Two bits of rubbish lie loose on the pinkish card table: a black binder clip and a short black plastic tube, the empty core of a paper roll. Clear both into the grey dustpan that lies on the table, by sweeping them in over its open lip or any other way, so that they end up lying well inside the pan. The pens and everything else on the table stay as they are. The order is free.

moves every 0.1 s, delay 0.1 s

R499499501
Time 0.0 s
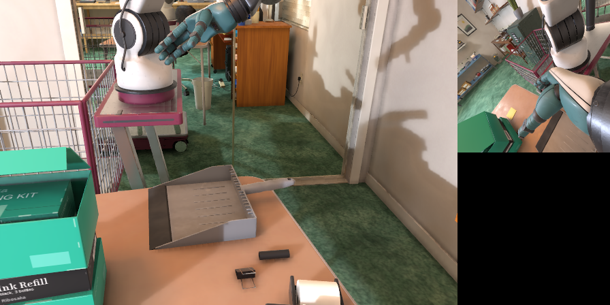C525 R473532448446550432435526571096t515488623i521606624m504606625r487607622e468431497

Rm500498500
Ri498500500m500481499r500489501
Ri496500500m500456485r500458494
Ri495500500m502444462r502436467
Ri496500500m502457456r503447447
Rm502480467r502475456
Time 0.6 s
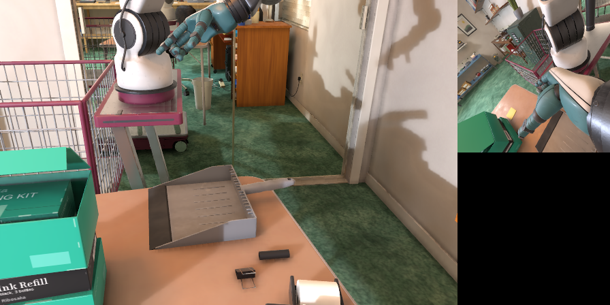C525 R473533448446550432435526571074t515488623i516605624m505548592r489544593e469431497

Rm501495486r501495477
Rm500499493r500499493
Rt500501501i500498501m500500495r500500495
R502502495500499500500t500512501i500483501r500501496
R507509486502496500500i500484501
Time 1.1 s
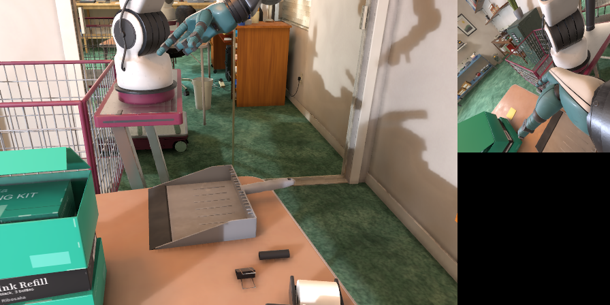C525 R474533448446550432435526571071t515488623i515604624m506543575r490539568e469431497

R513519476504492500500t500514501i500487500
R517527470505489501500i500496500
R519533468506486502500t500505498i500494500
R519535467507483502500t500505500i500498500
R518536467508481502500t500508501i500489500m500500499r500500499
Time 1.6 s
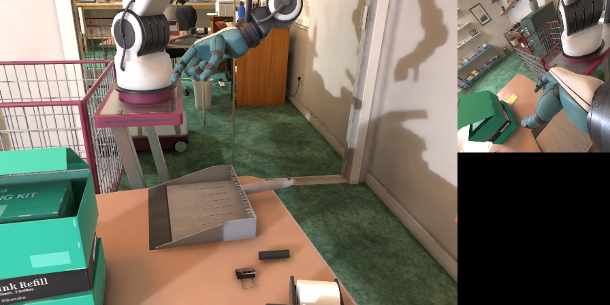C525 R484548431459556427420518558044t515505624i516585625m506543574r490540566e484439485

R518537467509479502500t500505500i500498500m500500501r501500500
R518538468509478502500r501500500
R517538468509478502500t500501499m500500501r500500501
R515538469509478502500r499500500
R515538469509479501500
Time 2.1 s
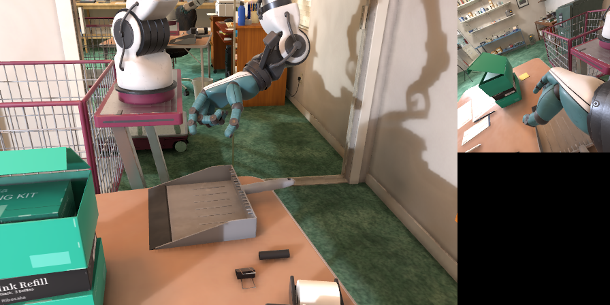C525 R494570413484567427404506526037t515511624i515583625m506543575r490540566e497451473

R514539469509479501500
R513540469509480502500
R512541470508481502500
R511542471507482502500
R509539475506485501500e510530475
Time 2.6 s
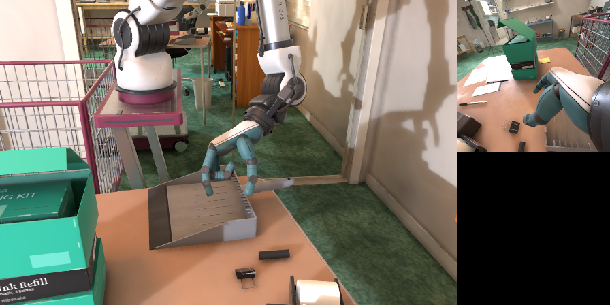C525 R502591399504576436400501495037t515511624i515583625m506543575r490540566e503463463

R507533480505489500500
R504525485503493500500
R502517490502495500500
R500509495
hold
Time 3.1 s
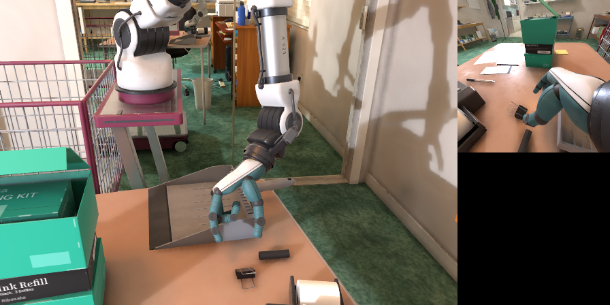C525 R505606390512581442402500480037t515511624i515583625m506543575r490540566e508476453

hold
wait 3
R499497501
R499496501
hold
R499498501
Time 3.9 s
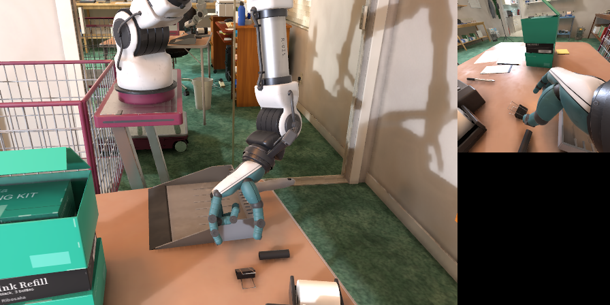C525 R505606390512581442402500480037t515511624i515583625m506543575r490540566e508476453

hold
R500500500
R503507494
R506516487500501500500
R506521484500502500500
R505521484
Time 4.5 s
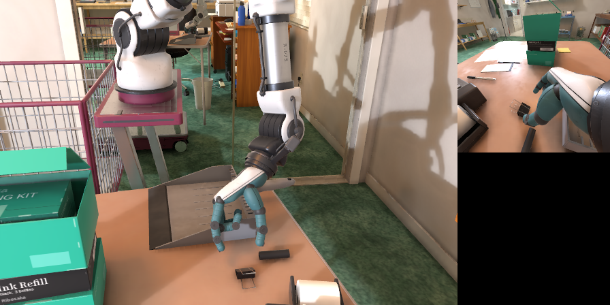C525 R506610387512581442402500480037t515511624i515583625m506543575r490540566e509480451

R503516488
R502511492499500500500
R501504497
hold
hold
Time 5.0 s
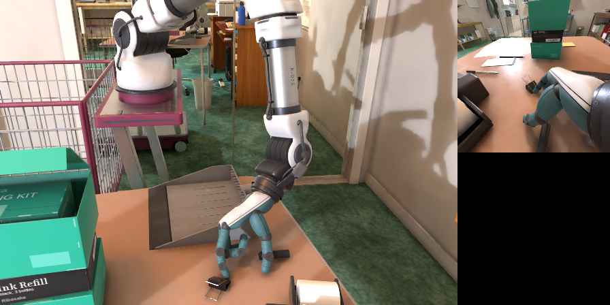C525 R508618381511580442402500482037t515511624i515583625m506543575r490540566e512489447

R498491503500504500500
R498484505499508500500
R498482505498515500500
R498484505497522501500
R498487504497525501500e496507491
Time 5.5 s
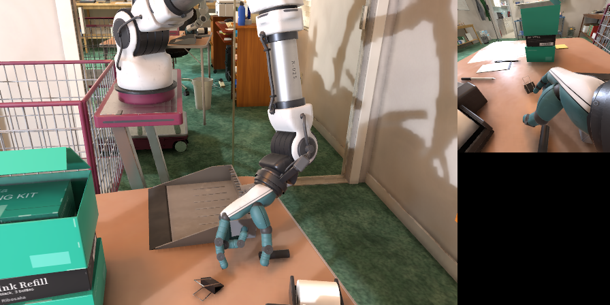C525 R508613383503580440400500494037t515511624i515583625m506543575r490540566e511486447

R497488504497526501500
R495489504497526500500
R494491504497524500500
R492494503497520501500
R492497502498516501500
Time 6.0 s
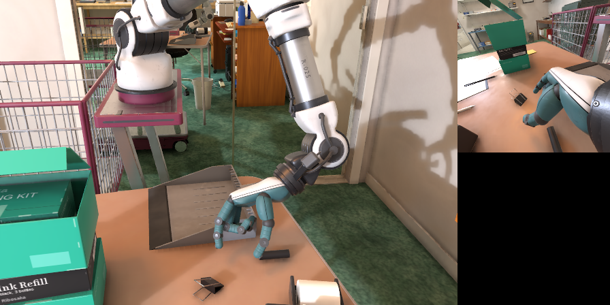C525 R504607385472576441409500542037t515511624i515583625m506543575r490540566e508491442

R493499501498511500500
R494500500499507500500
R496500499499504500500
hold
hold
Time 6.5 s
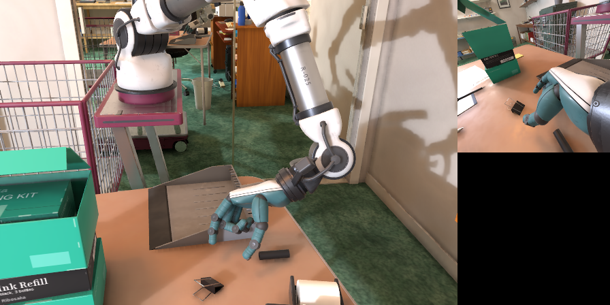C525 R502608385463574444417500555037t515511624i515583625m506543575r490540566e508494440

hold
R495501494500502500500
R490505487500504500500
R486511482500506500500
R486514482500507500500
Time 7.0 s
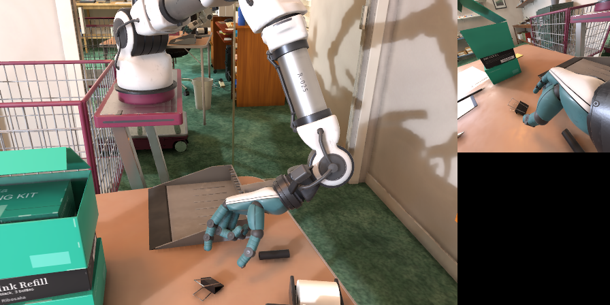C525 R498611380460574446420500560037t515511624i515583625m506543575r490540566e506498436

R487515484500505500500
R490513488500503500500
R493510492
R495506496
R497502499
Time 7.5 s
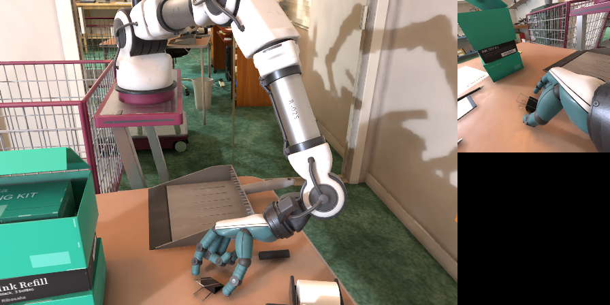C525 R494618374456574449424500565037t515511624i515583625m506543575r490540566e504507431

R498499500
hold
hold
Rt500506500i500494500
Rt500512500i500488500
Rt500512500i500488500
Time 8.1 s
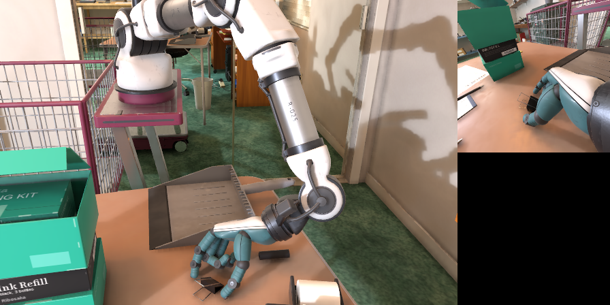C525 R493618374457574449424500564030t515516624i515578625m506543575r490540566e504507431

Rt500510500i500488500
Rt500509500i500489500
Rt500509500i500490500
Rt500499500i500498500
Rt501504499i501494498m500500498r500500499
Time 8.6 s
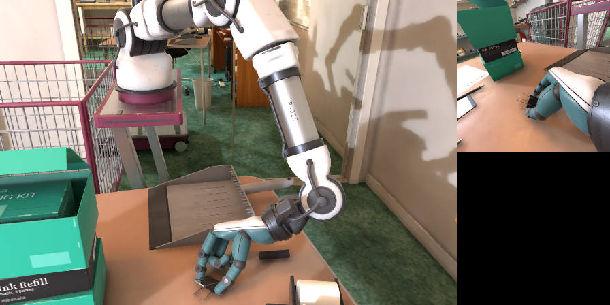C525 R493618374457574449424500564014t515525625i515566626m506543575r490540566e504507431

Rt501510497i502489496m500500497r500500497
Rt501513496i501488496m500500497
Rt501516496i501487496m500500497r500500497
Rm500500497r500500497
R499497501t501514497m500500497
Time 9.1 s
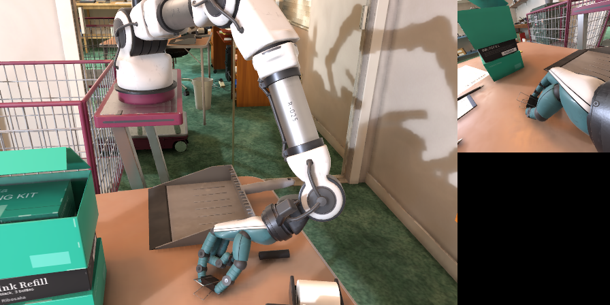C525 R493618374457574449424500564013t515526624i515564625m506544571r490540563e504507431

R499493502m500500497r500500497
R499487504
R498480507m500500497r500501497
R498476510
R498478509m500500497r500501498
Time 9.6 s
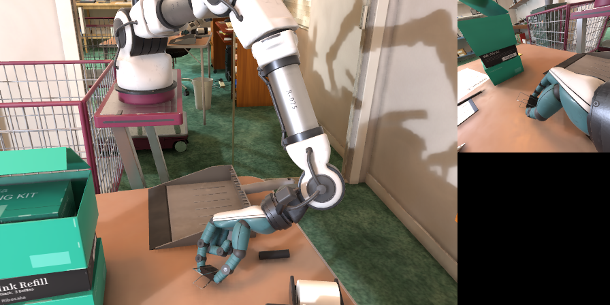C525 R493611376457574449423500564013t515526624i515564625m506544566r490541558e503500433

R498482508
R498490505m500501498r500501498
hold
hold
hold
R497493511500496500500
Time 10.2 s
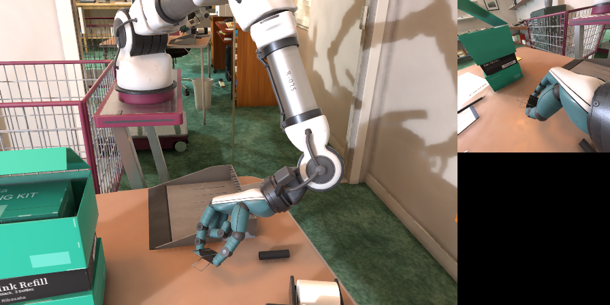C525 R493607378457574449423500564013t515526624i515564625m506545564r490542556e503495435

R495488522500491500500
R494485532500485500500
R493487537500481500500
R492488540500478500500
R492491538500478500500
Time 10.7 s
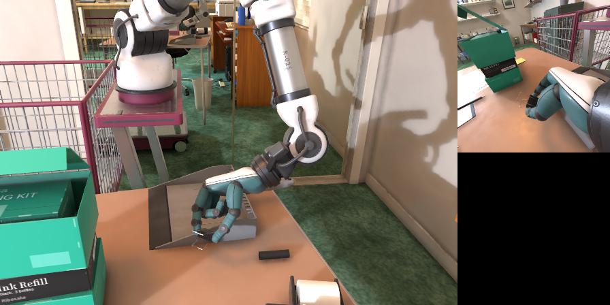C525 R491602390468574441412500548013t515526624i515564625m506545564r490542556e504482444

R492495536501478500500e506478526
R492498535500478500500e508484524
R491503535500478500500
R492509536500478500500
R493518532500480500500
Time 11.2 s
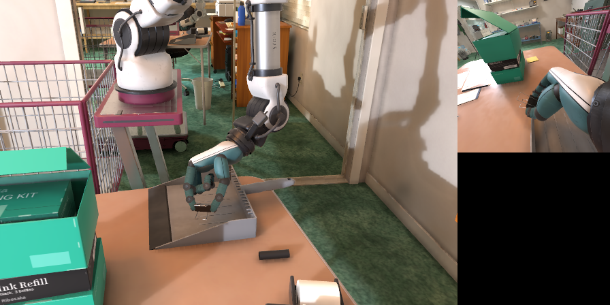C525 R488602410497574433400500504013t515526624i515564625m506545564r490542556e512472461

R494524524500484500500
R496526514500490500500t500513497m500500499r500501500
R498524506500495500500
R499518502
R499511501e503513493
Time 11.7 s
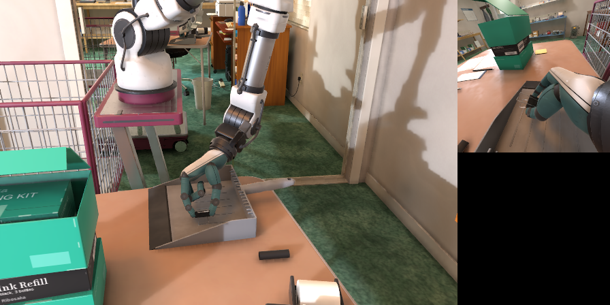C525 R486614419511574434401499483013t515526624i515564625m506545563r490543556e522486462

R499505500
hold
hold
Rt501510498i502490498
R500498500501500500500t500503499i500497499
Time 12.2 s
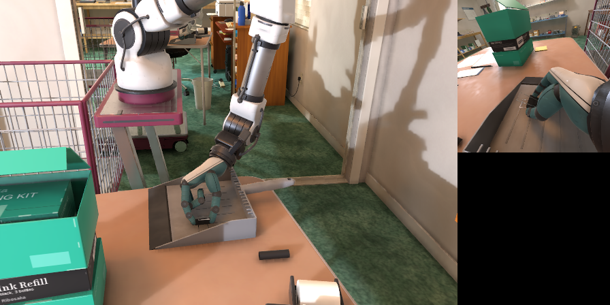C525 R486617419511574434401500483013t515526624i515564625m506545563r490543556e522487460

R500497500t500499500i500501500
R499496501500500500500t500497500i500503500
R500490503499500500500t500495500i500505500
R502482503t500483500i500519500m500499505r500498504
R509471500501500500500t501476500i500526500m500498507r500499505
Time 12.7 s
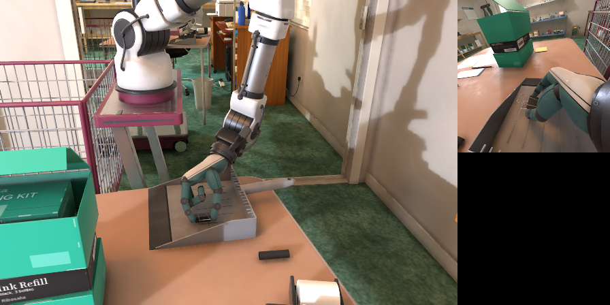C525 R487613419511574434401499483024t514519624i515572625m506544564r490543556e520483462

R517463495503499500500t501482500i500521500m500498508r500499505
R527462489506499501500i500510500m500500506r500499506
R534465483509499502500t500498500m500501505
R539470477510498502500r500499504e472472498
R540477475510498502500
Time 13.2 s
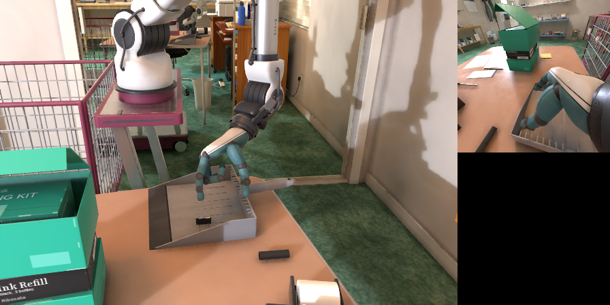C525 R500597414510581442402499481051t515501624i515592626m506543573r490541564e510466467

R541487472510498502500
R539496472510497501500r500500501
R530507475508498501500
R520515481505499500500
R510516489503499500500
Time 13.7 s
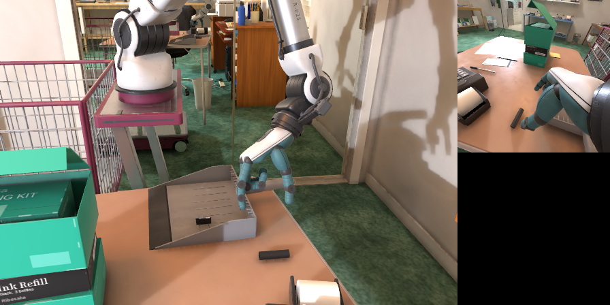C525 R519596401509590457402500479052t515501624i515592626m506544574r490540566e505466460

R503511495
R500505499
R500501500
hold
hold
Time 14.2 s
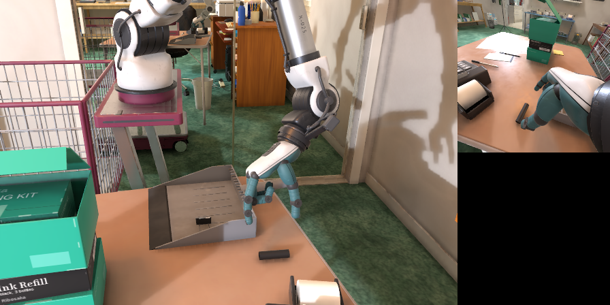C525 R521601398509591459402500478052t515501624i515592626m506544574r490540566e507471456

hold
R500507498501500500500
R501516495
R501523493501500500500
R501525493501500500500
R501524494
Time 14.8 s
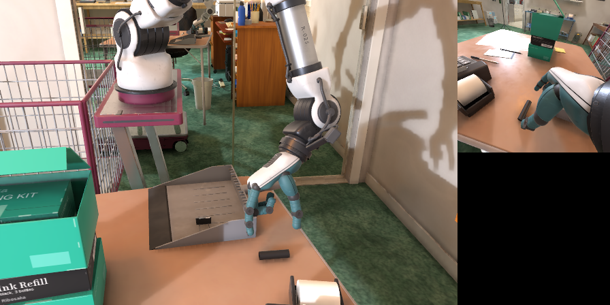C525 R522608396509591460402500478052t515501624i515592626m506544574r490540566e510479452

R501520495
R500513497
R499508498
R499503499
hold
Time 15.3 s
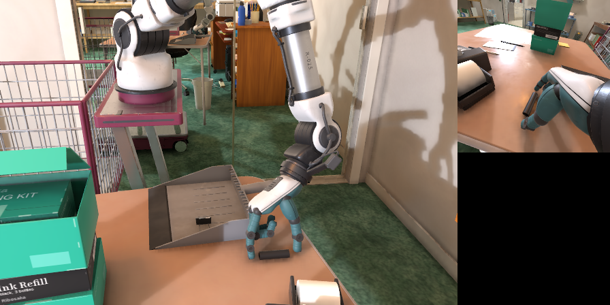C525 R523617394509591461402500478052t515501624i515592626m506544574r490540566e512486449

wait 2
Rt500512500i500489500
hold
Rt500512500i500490500
Rt500499500i500499500
Rt500504500i500495500m500500499r500500499
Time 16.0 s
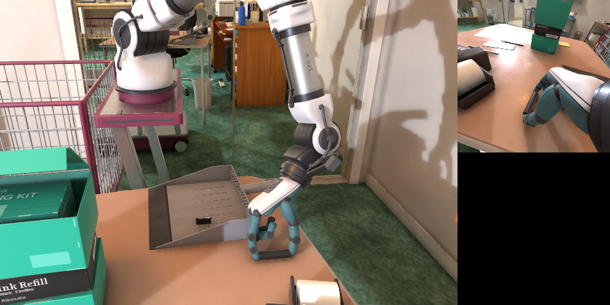C525 R522618394509591460402500478036t515512624i515582626m506544574r490540566e512486449

Rt500509499i501490499m500500497r500500497
Rt501515498i502486498
Ri501487498m500500497r500500497
Rt501516498i501485498m500500497r500500497
Rm500500497
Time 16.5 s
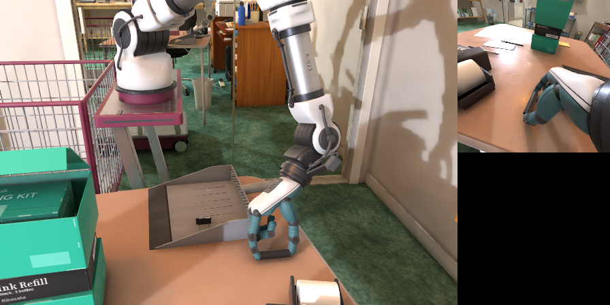C525 R522618394509591460402500478034t515513624i515580625m506544571r490540563e512486449

R500495501m500500497r500500497
R500491501m500500497r500501497
R499484501
R499477500m500500497r500501497
R499475500
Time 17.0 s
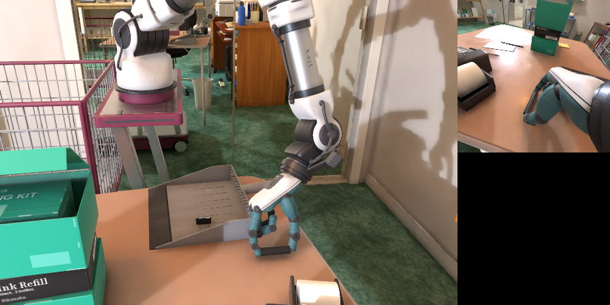C525 R523613394509591460403500478034t515513624i515580625m506544566r490541558e510481451

R499479501
R499486501m500501498r500501499
hold
hold
hold
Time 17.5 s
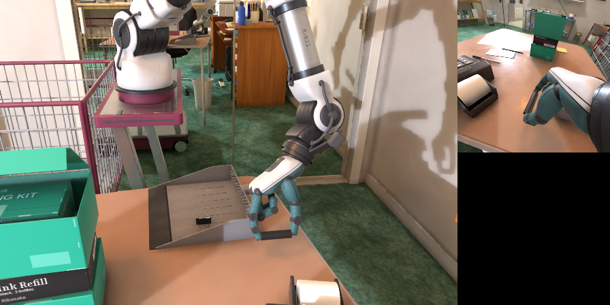C525 R523606394509591460402500478034t515513624i515580625m506545563r490542556e508477452

R493492509500501500500
R485486518500502500500
R477482527500503500500
R472482533500504500500e488476513
R469483538500505500500e488476514
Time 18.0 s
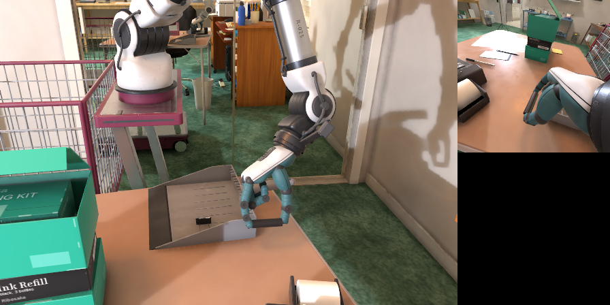C525 R517602400508591460402500480034t515513624i515580625m506545563r490543556e506471456

R468487540500505500500
R468493541500505500500
R467500540501506500500
R468508539501506501500
R470516537500505501500
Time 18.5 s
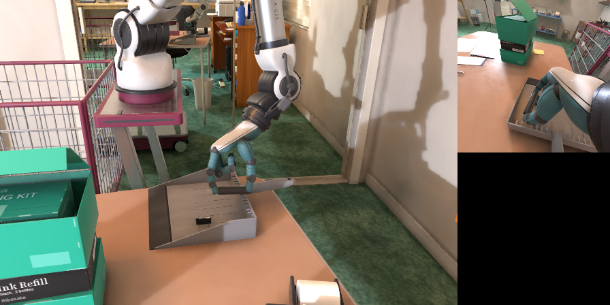C525 R501598420505591460401501489034t515513624i515580625m506545563r490543556e502461463

R475524531500504500500
R479528523
R486527514501502500500
R493523508
R496518503
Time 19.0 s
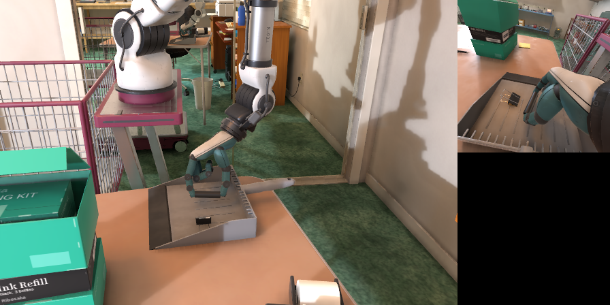C525 R488612435502591460400500496034t515513624i515580625m506545563r490543556e513472463

R497512501
R499505501
hold
hold
hold
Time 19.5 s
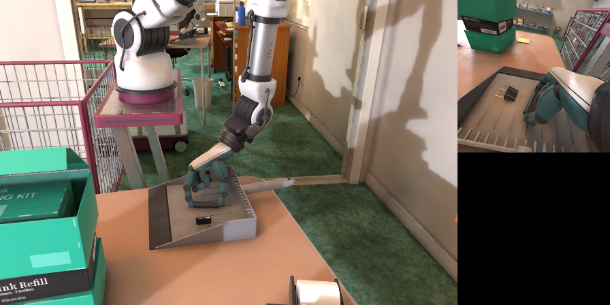C525 R488616435502592460400500496034t515513624i515580625m506545563r490543556e515476462

R499498500t501508500i501492500
Rt499500500i500499500
Rt500498500i500502500
R499496501t500496500i500504500
R499487503t500490500i500510500m500499503r500499502
R499476505t500489500i500511500m500500506r500499505
R499463507t500492500i500507500m500500506r500497506
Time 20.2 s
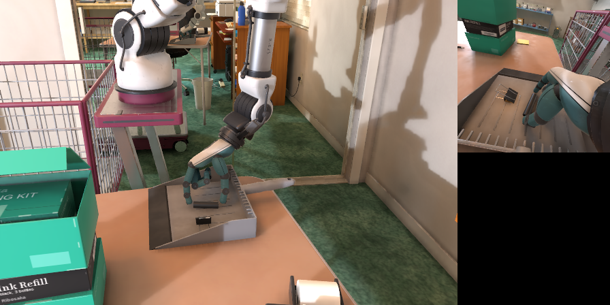C525 R488613436502592460400500496045t515506625i515588626m506544564r490542557e514474463

R498456508m500500506r500498506
R499453509m500499505r500499505
R499455509t500501500m500499504
R499460508m500500503
R499468506r500500501
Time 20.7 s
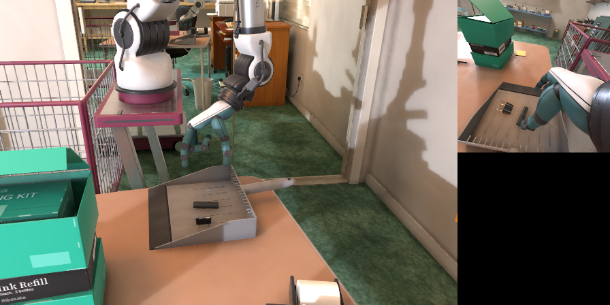C525 R488589440502592460400501496052t515501624i515592625m506543573r490540565e496450474

R499478504
R499486503
R499492502
hold
hold
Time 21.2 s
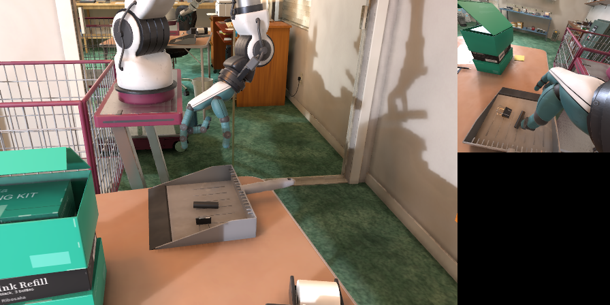C525 R488583441502592460400501496052t515501624i515592625m506544574r490540566e490445478

hold
hold
hold
hold
hold
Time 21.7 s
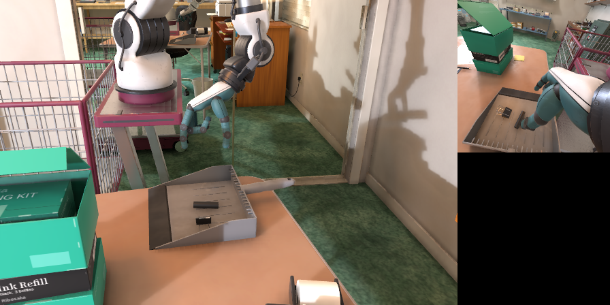C525 R488583441502592460400500496052t515501624i515592625m506544574r490540566e491445478

hold
hold
hold
hold
hold
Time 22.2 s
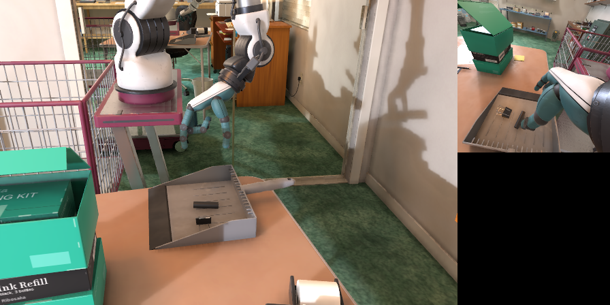C525 R488583441502592460400500496052t515501624i515592625m506544574r490540566e491445478

done
